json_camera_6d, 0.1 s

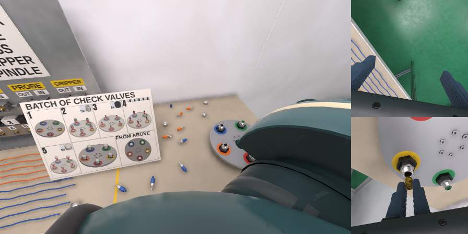R 374 66 542, 12 36 92, -95 -22 21, 12. L -467 297 84, 0 71 70, -51 61 -61, 110. Base. Head -34 45. Camera 535, 0 -71 -70
{"right": {"position": [0.374, 0.066, 0.542], "rotation": [-0.278, 0.907, -0.317, -0.953, -0.219, 0.211], "gripper": 0.012}, "left": {"position": [-0.467, 0.297, 0.084], "rotation": [0.860, 0.358, -0.364, -0.511, 0.606, -0.610], "gripper": 0.110}, "base": [0.000, 0.000, 0.000], "head": [-0.599, 0.780]}

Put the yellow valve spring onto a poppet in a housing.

{"right": {"position": [0.374, 0.071, 0.547], "rotation": [-0.278, 0.906, -0.319, -0.953, -0.217, 0.212], "gripper": 0.009}, "left": {"position": [-0.467, 0.297, 0.084], "rotation": [0.860, 0.358, -0.364, -0.511, 0.606, -0.610], "gripper": 0.110}, "base": [0.000, 0.000, 0.000], "head": [-0.598, 0.780]}
